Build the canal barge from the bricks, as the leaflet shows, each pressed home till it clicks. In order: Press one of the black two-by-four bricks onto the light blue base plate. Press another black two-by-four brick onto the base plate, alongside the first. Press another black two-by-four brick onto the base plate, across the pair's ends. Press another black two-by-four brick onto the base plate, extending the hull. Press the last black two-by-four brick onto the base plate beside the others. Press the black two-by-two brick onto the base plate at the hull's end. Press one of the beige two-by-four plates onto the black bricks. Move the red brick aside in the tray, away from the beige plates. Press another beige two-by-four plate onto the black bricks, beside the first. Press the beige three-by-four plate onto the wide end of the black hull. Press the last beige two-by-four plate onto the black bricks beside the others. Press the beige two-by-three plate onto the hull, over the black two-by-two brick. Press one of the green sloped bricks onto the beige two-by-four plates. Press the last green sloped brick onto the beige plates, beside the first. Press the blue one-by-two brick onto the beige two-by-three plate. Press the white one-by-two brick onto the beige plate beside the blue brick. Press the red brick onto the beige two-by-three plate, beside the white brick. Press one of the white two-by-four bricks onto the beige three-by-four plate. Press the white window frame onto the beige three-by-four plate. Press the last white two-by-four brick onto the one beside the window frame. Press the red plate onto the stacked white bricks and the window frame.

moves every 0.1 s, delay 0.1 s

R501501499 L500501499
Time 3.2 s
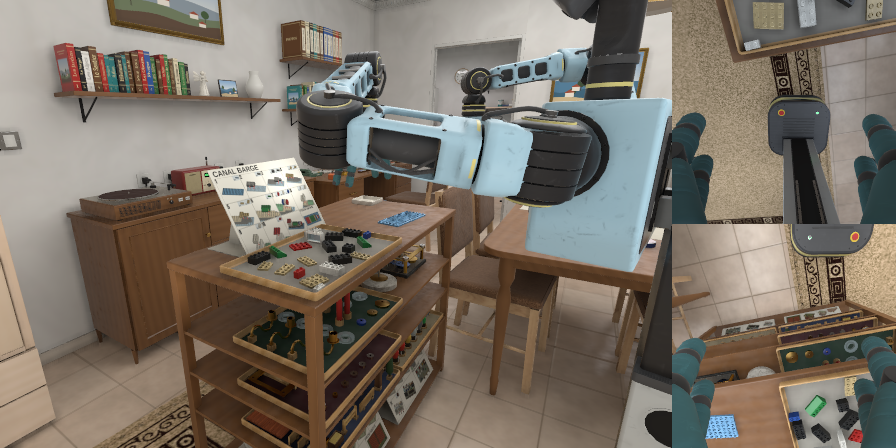C515 R591532515499600499431499428112t519434631i519566631m481566631r481434631e667470502 L514527457500600497569502572112t519566631i519434631m481434631r481566631e498503389

B501499503
B503496510
R500501499 L501501499 B505492520
B508489530
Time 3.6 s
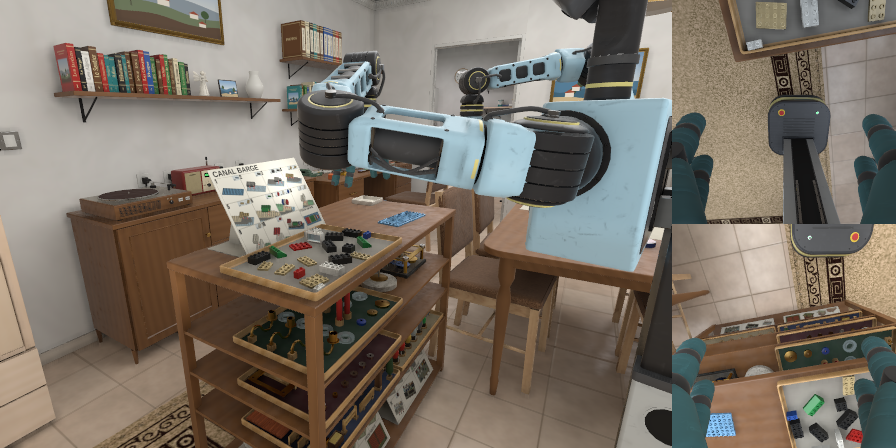C515 R590532515499600499432499426112t519434631i519566631m481566631r481434631e665470503 L513527456500600497568502573112t519566631i519434631m481434631r481566631e498503389

L501501500 B511485539
B514482548
B517479556
B519476564
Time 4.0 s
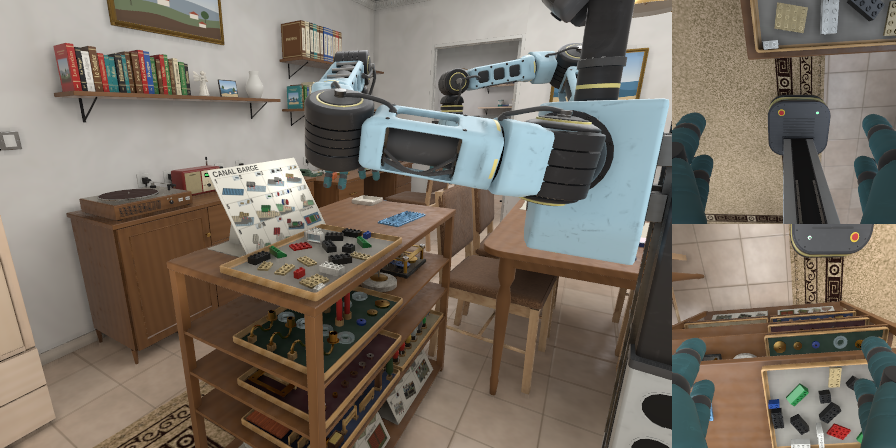C515 R573533520500600499444499417112t519434631i519566631m481566631r481434631e649470520 L507527450501600497557502582112t519566631i519434631m481434631r481566631e502503381

B520474570
R501500499 B522473575
B524471578
B524470581
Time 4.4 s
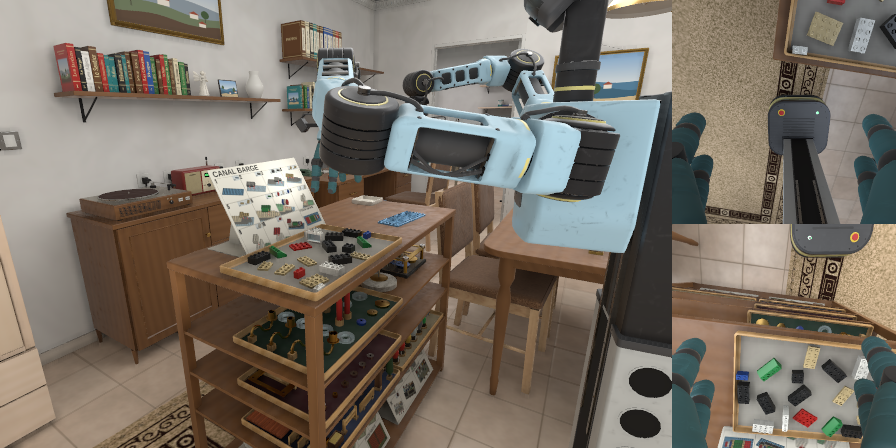C515 R552532523500600499460499408112t519434631i519566631m481566631r481434631e630470535 L500527442502600497540502592112t519566631i519434631m481434631r481566631e507503374

B524470582
B524470582
B524471580
B523472578
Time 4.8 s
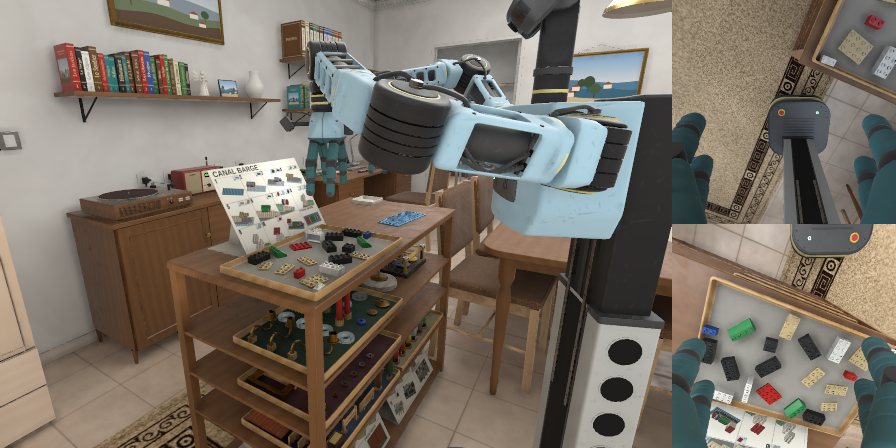C515 R528532522499600498484498401112t519434631i519566631m481566631r481434631e597469550 L497526431501600497517503599112t519566631i519434631m481434631r481566631e517503364

B522473574
B521475569
B519477562
B516479555
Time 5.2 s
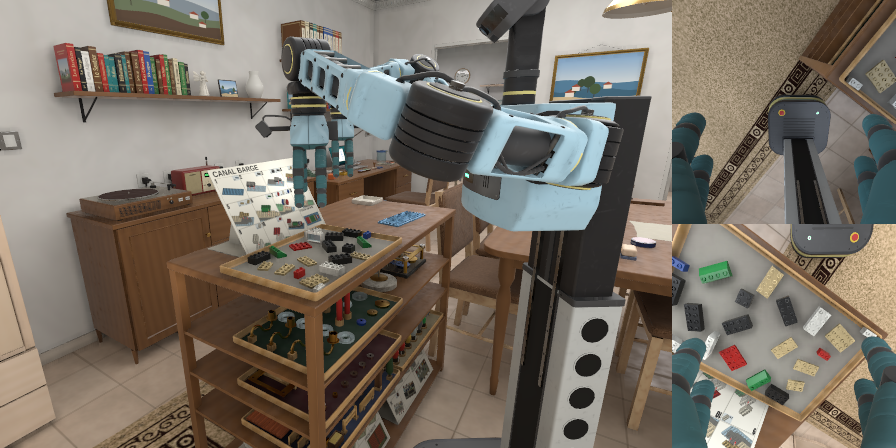C515 R501533512501600499505499400112t519434631i519566631m481566631r481434631e562468555 L490528416503600498495502600112t519566631i519434631m481434631r481566631e528503357

B513482547
B510486539
B508489529
B505493519
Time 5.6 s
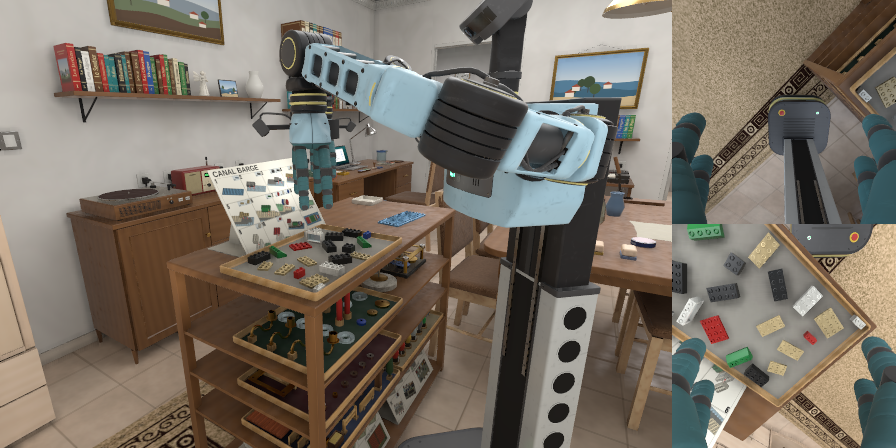C515 R488532505500600499519499402112t519434631i519566631m481566631r481434631e541468556 L491527409503600498482502598112t519566631i519434631m481434631r481566631e535503355

B503496509
hold
hold
hold
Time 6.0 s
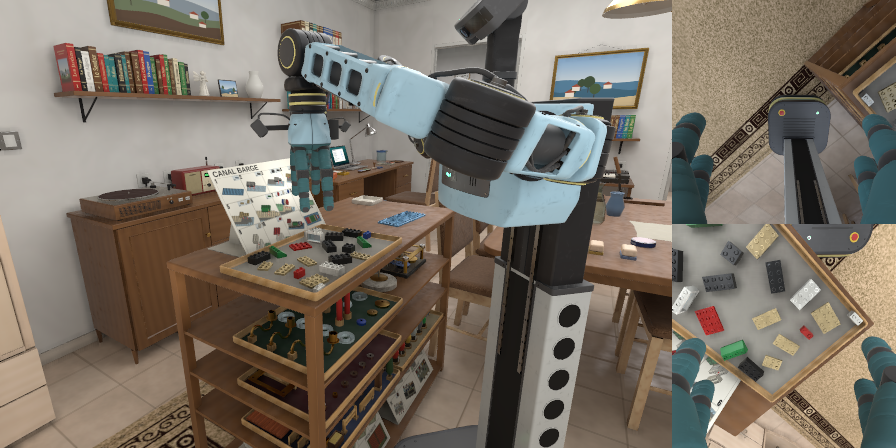C515 R486532504500600499521499402112t519434631i519566631m481566631r481434631e536468555 L491527407503600498480502598112t519566631i519434631m481434631r481566631e537503354

hold
R498502497 L498502498
hold
hold
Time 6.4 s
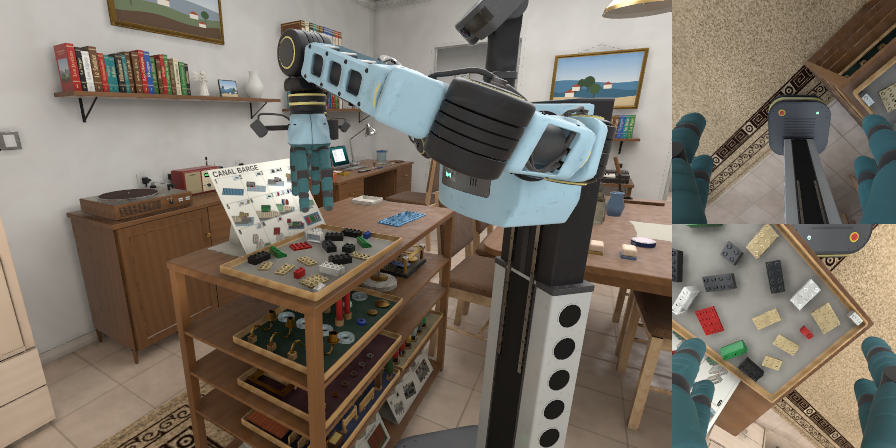C515 R486533504500600499521499402112t519434631i519566631m481566631r481434631e536468555 L490527407503600498480502598112t519566631i519434631m481434631r481566631e537503354

hold
hold
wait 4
R498501499500499500500t500503500i500497500m500497500r500503500 L500503498
R499502500500498500500t500504501i500494502m500494502r500506502 L501504496e500493502
